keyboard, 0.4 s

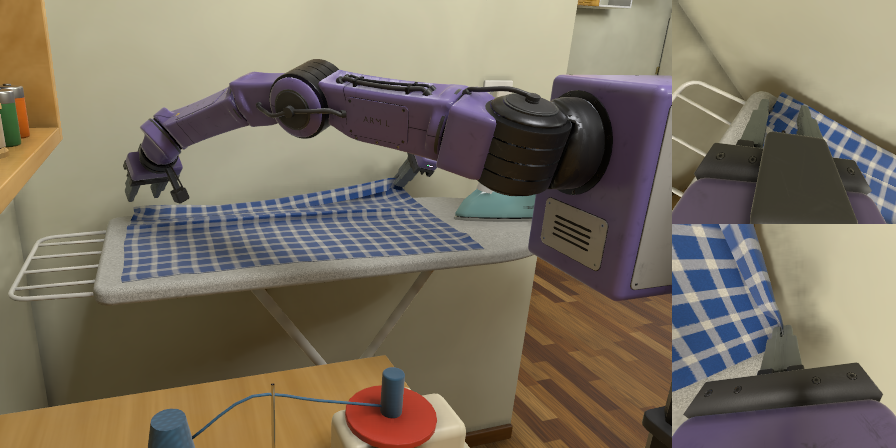R 170 331 1316, -42 78 46, -17 -56 81, 3. L -391 314 1092, -46 68 57, 78 0 62, 42. Camera 1256, 1 32 95, 100 -3 0

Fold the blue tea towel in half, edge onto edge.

R> x3 L> a1
